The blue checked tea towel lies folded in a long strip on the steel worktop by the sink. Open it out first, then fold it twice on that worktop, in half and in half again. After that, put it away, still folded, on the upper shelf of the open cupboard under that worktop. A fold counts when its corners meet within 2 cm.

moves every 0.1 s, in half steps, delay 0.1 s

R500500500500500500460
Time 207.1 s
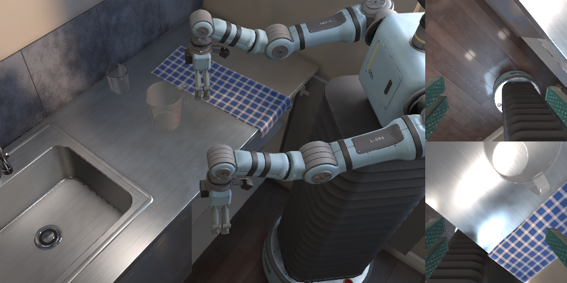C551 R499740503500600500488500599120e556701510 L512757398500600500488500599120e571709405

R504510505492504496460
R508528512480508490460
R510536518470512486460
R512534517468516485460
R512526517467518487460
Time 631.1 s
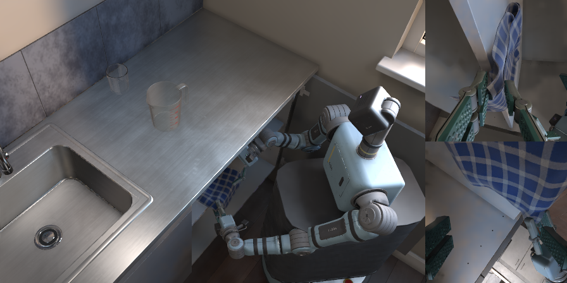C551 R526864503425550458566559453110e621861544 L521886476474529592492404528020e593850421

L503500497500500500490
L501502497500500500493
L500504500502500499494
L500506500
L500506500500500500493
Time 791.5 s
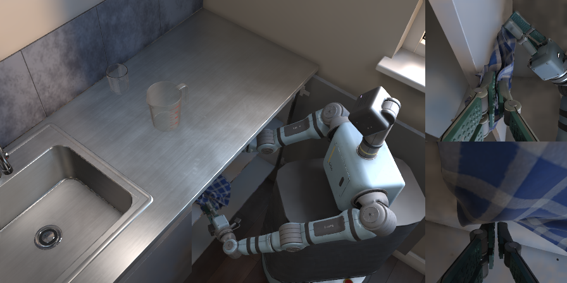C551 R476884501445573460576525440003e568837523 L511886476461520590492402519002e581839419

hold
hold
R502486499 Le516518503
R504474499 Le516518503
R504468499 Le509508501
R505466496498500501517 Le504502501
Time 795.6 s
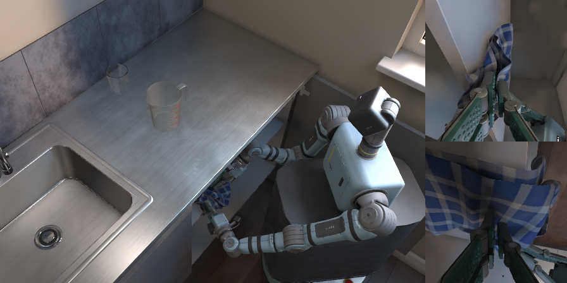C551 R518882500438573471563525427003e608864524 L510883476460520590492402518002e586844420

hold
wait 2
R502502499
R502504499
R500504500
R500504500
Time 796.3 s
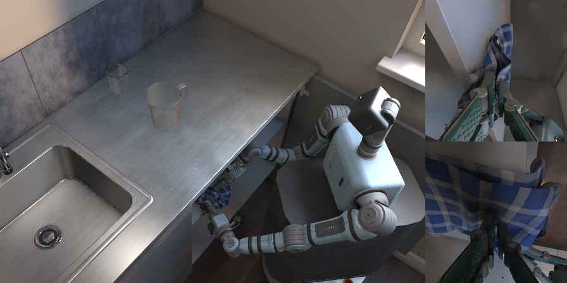C551 R519883500438573471563525427003e609865524 L510883476460520590492402518002e586844420

R500504500
R501504502
R504504505
R507504510
R511504513
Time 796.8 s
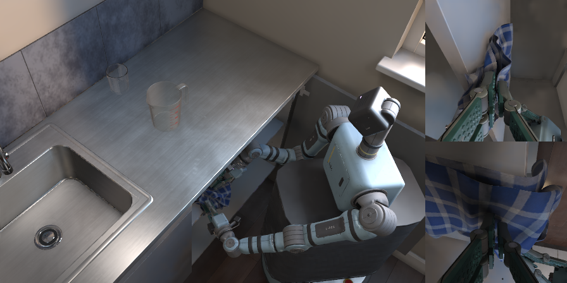C551 R519884500438573471563525427003e609865525 L510883476460520590492402518002e586844420

R513504515
R511504515
R511506513
R511506513
R513504515
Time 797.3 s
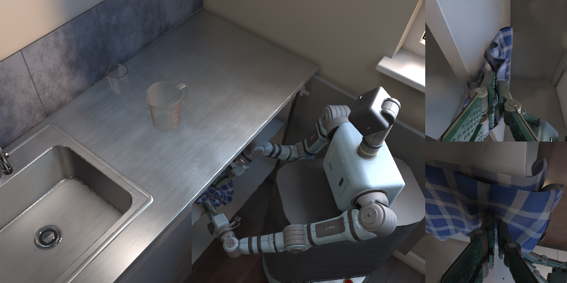C551 R522884504438573471563525427003e612865530 L510883476460520590492402518002e586844420

R511504515
R511506515
R511506513
R511506513
hold
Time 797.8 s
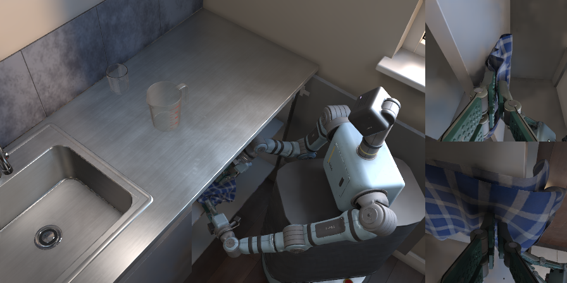C551 R525884507438573471563525427003e615864535 L510883476461520590492402518002e586844420

R504506505
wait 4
R501504502
R500500500500500500500
R500494500499500498500
R498482501
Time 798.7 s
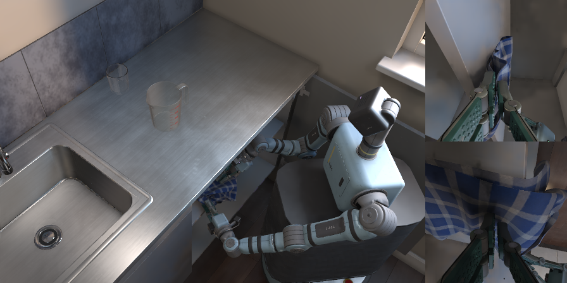C551 R525884508438573471563525427003e616864537 L510883476461520590492402518002e586844420

R497472499
R497468499499502498507
R488466489500498500500
R474468477501490502500
R464470467501486504500
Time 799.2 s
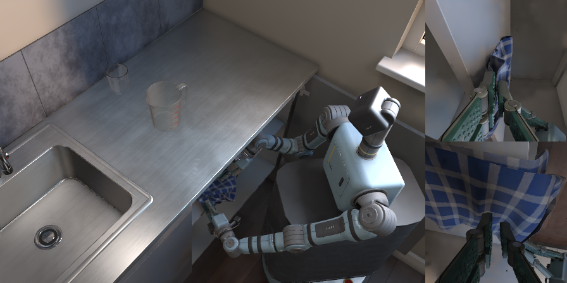C551 R524877507439573471563524427010e611863537 L510883476460520590492402518002e586844420

R462470466503484503510
R462478466501486502500
R459490465498488501500
R457498463498490501500
R456500461498490501500
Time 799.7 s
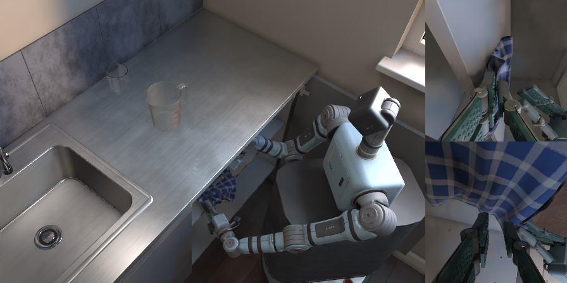C551 R514871498442573464572525435020e598861528 L510883476460520590492402518002e586844420

R468500470500492500500
hold
R499498498
hold
R500500500499500503487
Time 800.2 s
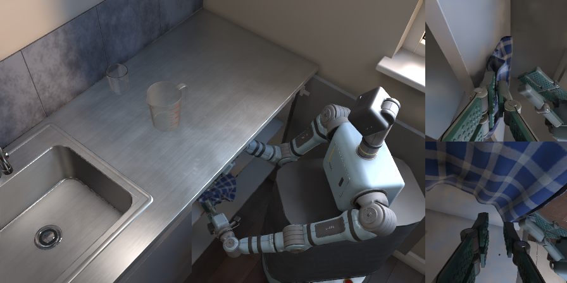C551 R507871493444573461575525439020e592858522 L510883476461520590492402518002e586844420

R493512498 L499502498
R484526495500500500500 L501504496501500502500
R478534490 L503506495501502502500
R476534489 L503506495
R483528493500500500500 L503504497500502500500
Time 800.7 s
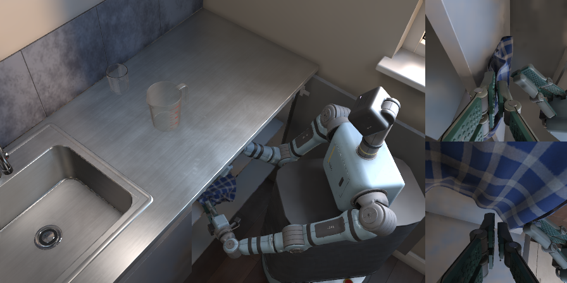C551 R504876491444573460576525439003e591858521 L510884476461519590493402518002e585842420

R492518496
R500512500
R501510502
R500510500
R500510500
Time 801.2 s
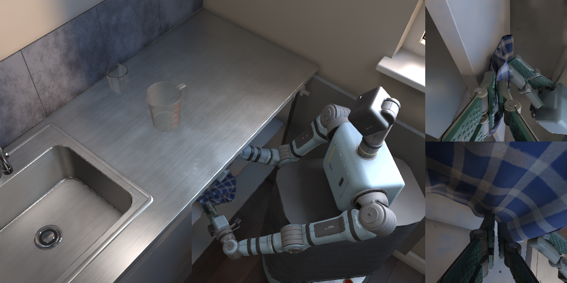C551 R502881490444573460576525440003e591858520 L511885475461519590493402518002e583841419

R500508500
hold
hold
R500500500
R500502500
R500504500
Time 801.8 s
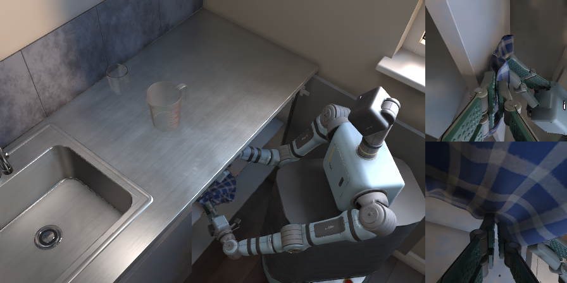C551 R502882490444573460576525439003e591858520 L511885475461519590493402518002e583841419

R500504500
R500504500
R500504500
R500504500
hold
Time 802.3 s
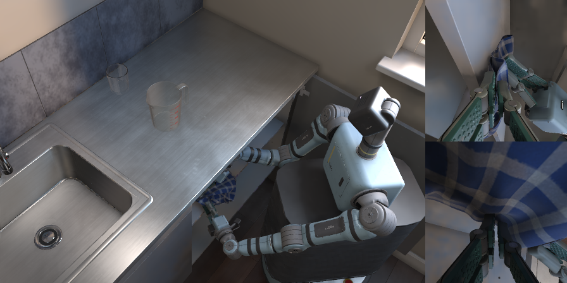C551 R502883490444573460576525440003e592858520 L511885475461519590493402518002e583841419

hold
L498494501501502497512
R500504500 L498488501501502497523
L500486500
L502488499500500500510
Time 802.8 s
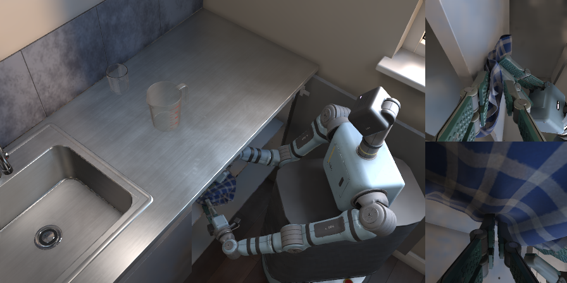C551 R502884490444573460576525440003e592858520 L510883475462519591492402517026e583841419

L503494495
L505498490500502500500
R500506500 L507500487
L506500486
R500504500 L506500486
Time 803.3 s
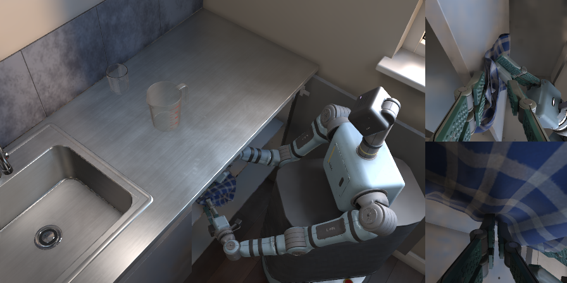C551 R502884490444572460576525440003e592858520 L512882473463520591492402518030e587845419

L506502486
L506500486500502500500
L508500485500502500505
L509504482500502500500
L511508482500502500500
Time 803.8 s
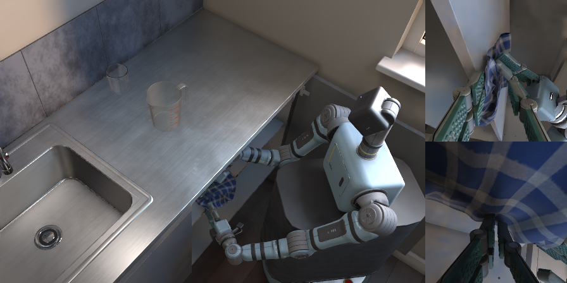C551 R502884490444572460576525440003e592858520 L513882469464520591492402519035e590848417

L513508481500504500500
L513508481497504499505
L515512481497506499500
L518516484497508499500
L514512491
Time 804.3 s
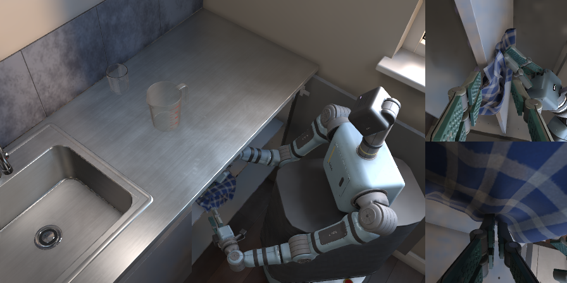C551 R502884490444572460576525440003e592858520 L517885464467522592492402520040e591850414

hold
hold
hold
L496490501503502501485
L493480504505502503500
L492474507507502502500
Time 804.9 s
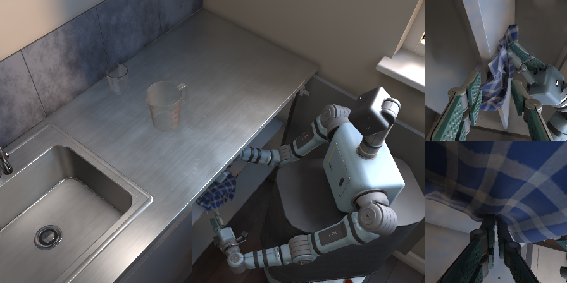C551 R502884490444572460576525440003e592858520 L518885463469521593493402520038e591849413

L490474507509502503484
L487480512507500502500
L485488519503496501500
L484490524500494500500
L483492524
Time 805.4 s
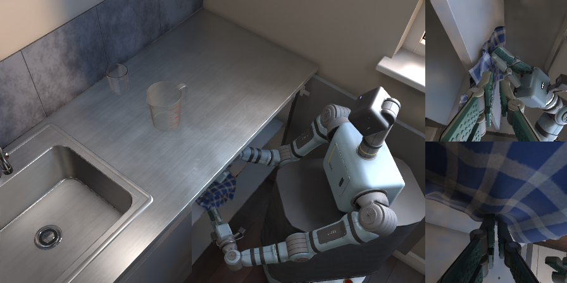C551 R502884490444573460576525440003e592858520 L515879466469516594495401515009e588847414

L480498523497492499500
L478504524493488498500
L478506524493488498503
L479510521493488498503
L488512514495492497496
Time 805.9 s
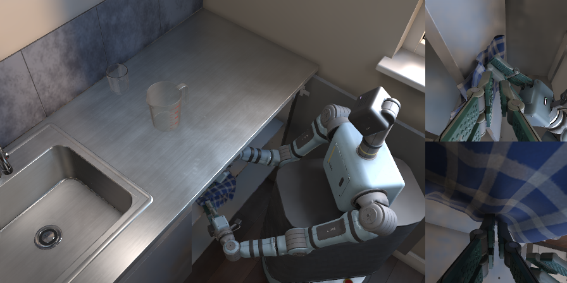C551 R502884490444572460575525440003e592858520 L510879473463519591493402517010e588846419

L495516506
L500518500500498500500
L499518498
L499516498
L500516500497498499500
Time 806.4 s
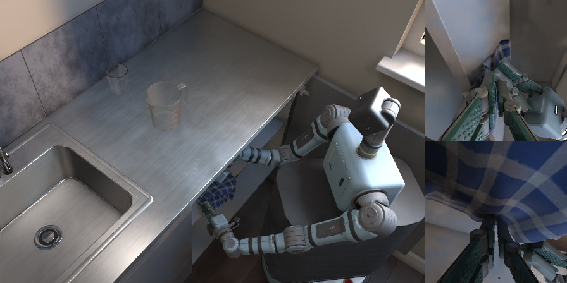C551 R502884490444572460576525440003e592858520 L509883474459520589492402519002e586844420

hold
hold
L498502501
hold
hold
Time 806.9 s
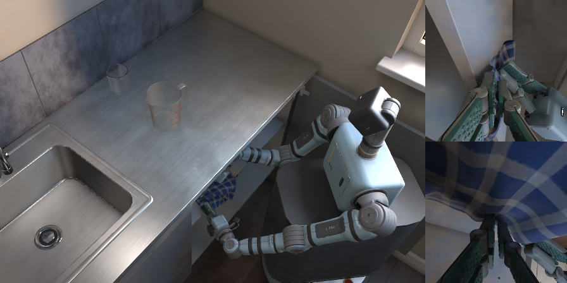C551 R502884490444572460576525440003e592858520 L509885474458521588491402519002e585843420

hold
hold
hold
L498500501
hold
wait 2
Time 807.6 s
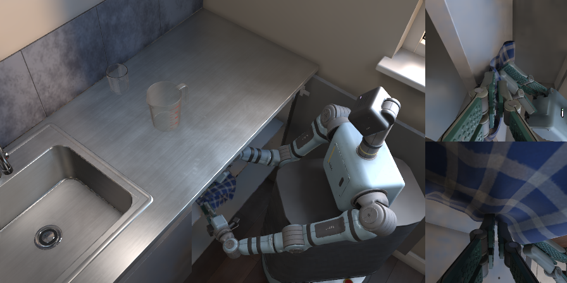C551 R502884490444572460576525440003e592858520 L509885475458522588491402520002e585843420

L500504500
L500506500
L500508500
L500508500
hold
R500506500 L499506498
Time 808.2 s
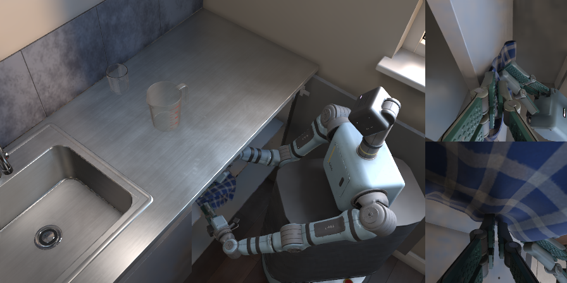C551 R502884490444572460575525440003e592858520 L509886475458521588491402519001e582840419

hold
hold
hold
L500502500
hold
R500504500
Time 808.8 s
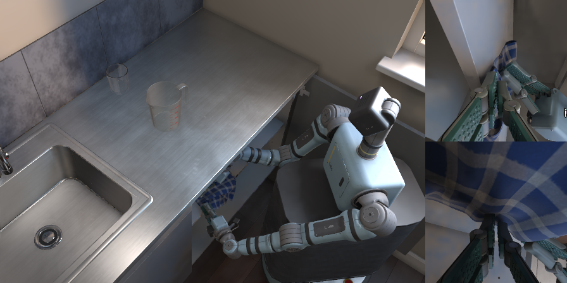C551 R502884490444572460575525440003e592858520 L509886474458521588491402519001e581839419

hold
R497504503
R494504508
R491502511
R491502511
R491502511
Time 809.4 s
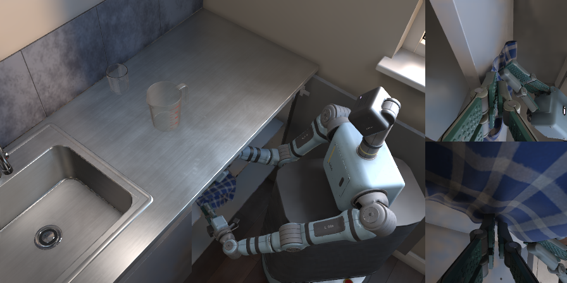C551 R501884492444573460576525440003e591858521 L509886474458521588491402519001e581839419

R492502513
R492504513
R490502514
R489502512
R489502512
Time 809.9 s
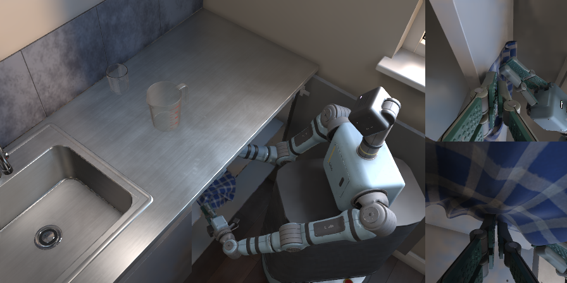C551 R499884495444573460576525440003e589857523 L509886474458521588491402519001e581839419

R493502511
hold
hold
hold
hold
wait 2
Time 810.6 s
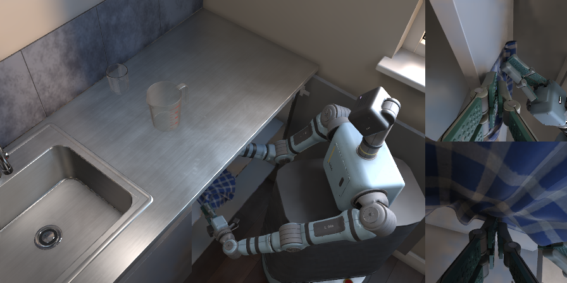C551 R498884496444573460576525439002e588856525 L509886475458521588491402519001e581839419

hold
R501488502
R501474502 L502504499e496494499
R501466502499500498500 L502506499e493492498
R504466501499500498527
R521470500503500501500
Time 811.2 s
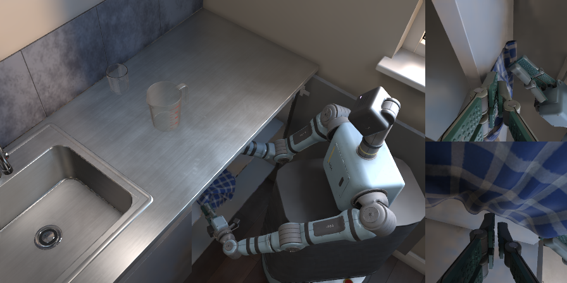C551 R498879497444573460576524439003e587855525 L509886474458521588491402519001e581838419

R539472498504502505500
R549476497504502507500
R549476497504500507500
R549478497504500505500
R552480498504500505540
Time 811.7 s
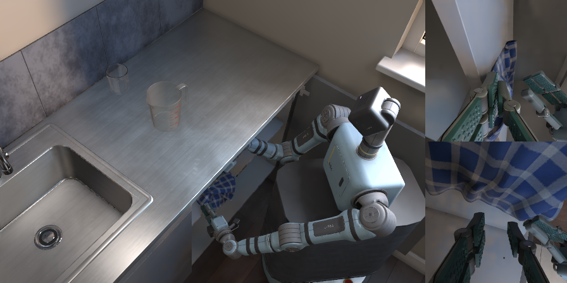C551 R509871497440571464573531439030e594859526 L509886474458521588491402519001e581838419

R552488507507498510500
R552496517511494515500
R552500525514492517500
R552500525514492517500
R554500525514492517500
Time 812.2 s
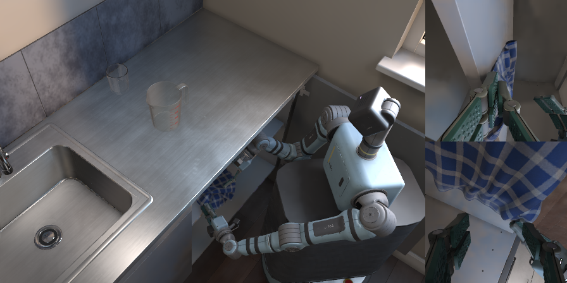C551 R523869501432566468570545445070e608864529 L509886474458521588491402519001e581838419

R553504523514492519520
R548520506516488518500
R544536486517486515500
R543542476519486515500
R541540477519488513500
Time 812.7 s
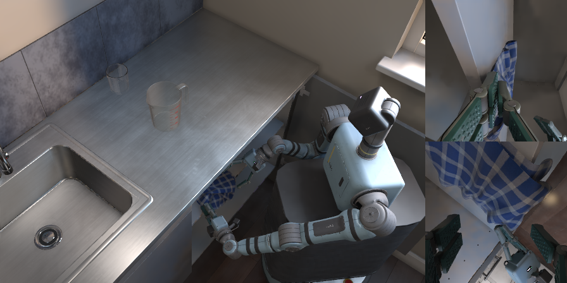C551 R536873502425559471566563459090e629865533 L509886474458521588491402519001e581838419

R527526487513492508500
R511512496
R500502500
hold
hold
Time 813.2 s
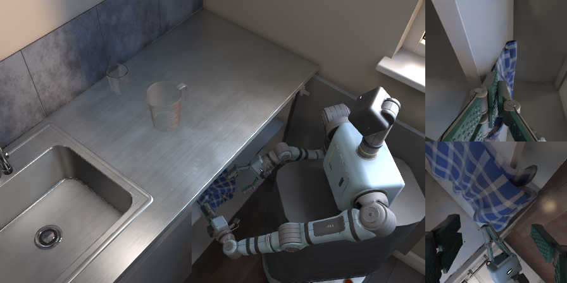C551 R540878500423558472564569468090e640865526 L509886474458521588491402519001e581838419

hold
R497494509493502492460
R495486518488506481500
R493484525486506477500
R493482525486506477500
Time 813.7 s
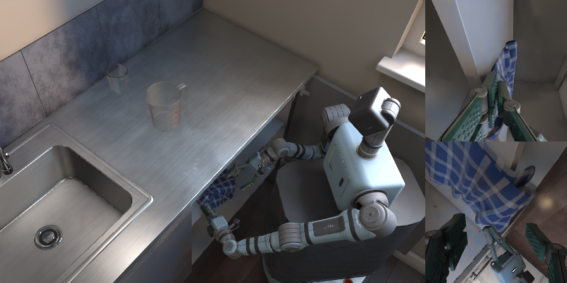C551 R540876502428562470569562462070e636865531 L509886474458521588491402519001e581838419

R493482523486506477500
R493484523488506475485
R489496531488504470500
R486506536487502464500
R485512538488502462500
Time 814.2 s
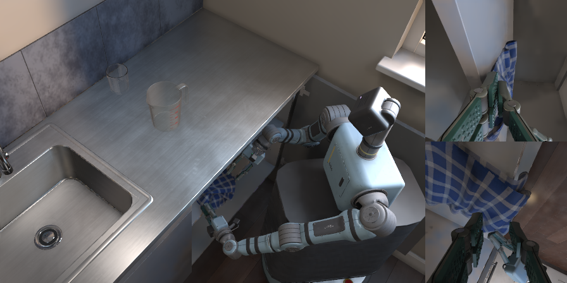C551 R538873509442574465579539452035e621860550 L509886474458521588491402519001e581838419

R485512538489500464500
R488516529495488477500
R493522519501476489500
R495526512503470497500
R495526510504472499500
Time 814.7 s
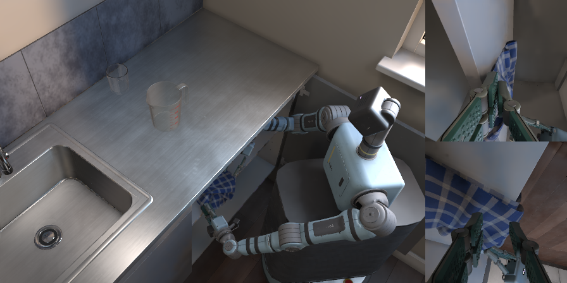C551 R535877517464582456590518460035e609851560 L509886474458521588491402519001e581838419

R496516508504482499500
hold
hold
hold
R500506500
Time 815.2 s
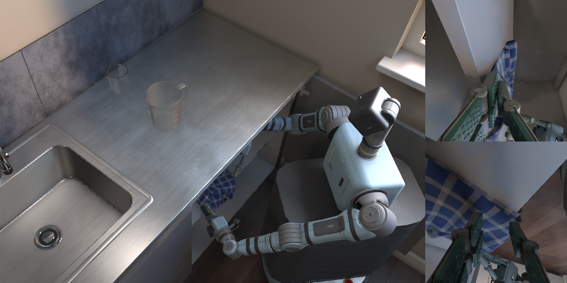C551 R534880518470583454594517470035e607851559 L509886474458521588491402519001e581838419

R500510500503500501500
R500512500
R501510502503502503500
R501510502
R500508500503500503500
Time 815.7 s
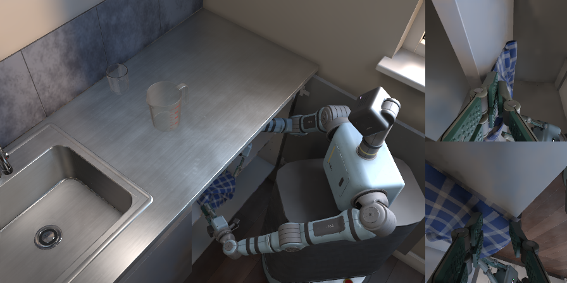C551 R535882518468584456593519470035e608852559 L509886474458521588491402519001e581838419

R500506500
hold
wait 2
R500502500
R500504500
R500506500
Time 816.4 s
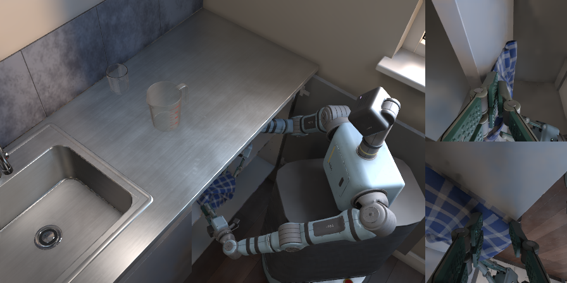C551 R535884518468584456593521471035e609853558 L509886474458521588491402519001e581838419

R500506500
R500508500
hold
R498506501
hold
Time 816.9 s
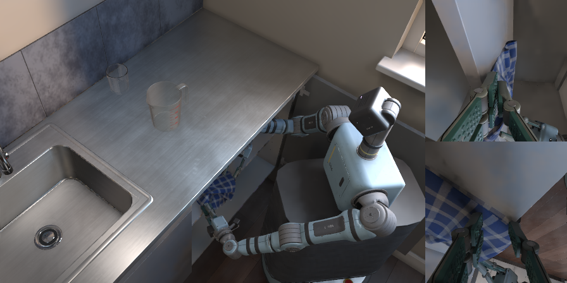C551 R535884518468584456593521471035e609853558 L509886474458521588491402519001e581838419

hold
hold
R498504501
hold
hold
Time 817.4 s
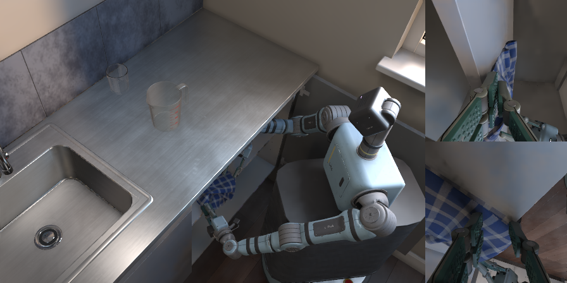C551 R535884518468584456593520471035e609853558 L509886474458521588491402519001e581838419

R500506500
hold
hold
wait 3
R498506501499500498500
R496506501499504496504
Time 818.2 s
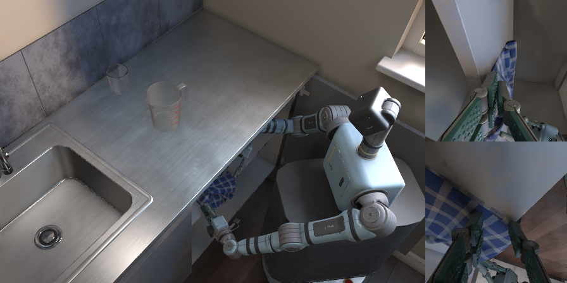C551 R535884518468584456593521471035e609853558 L509886474458521588491402519001e581838419

R495506504499510496500
R495506504499512496507
R495504504497514497500
R495504504497514497503
R495506506499512498500
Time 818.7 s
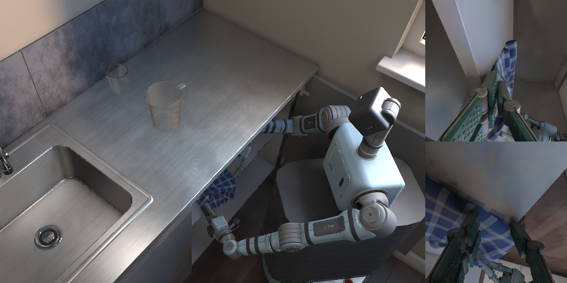C551 R534884519467584457591516463043e609853558 L509886474458521588491402519001e581838419

R495506506499512498504
R495506506499512498500
R495506506499512498504
R495506506499512498500
R497506503499510498500
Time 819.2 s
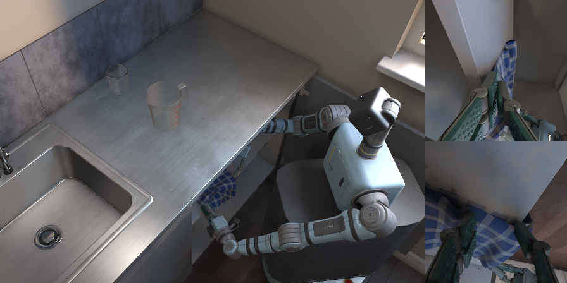C551 R533885520465584459587514453055e609853558 L509886474458521588491402519001e581838419

hold
hold
hold
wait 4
R498506501501502502504
R497506503
